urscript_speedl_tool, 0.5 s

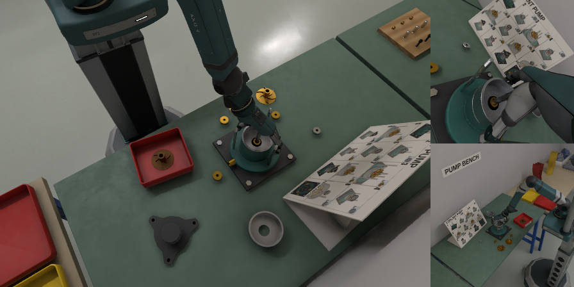R 132 740 390, -2 100 -3, 85 0 -53, 96, tips 15 -20 119, 22 113 121, 5 111 123. Base. Camera 837, 0 89 45, 100 0 0

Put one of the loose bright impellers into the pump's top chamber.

speedl(in_tool([0.000, 0.000, -0.024, 0.00, 0.00, 0.00]), a=5)
rq_move(0)
set_thumb([0.002, 0.005, 0.003])
set_index([-0.001, -0.007, 0.003])
set_middle([0.000, -0.002, 0.001])
set_base([0.000, 0.000, 0.000])
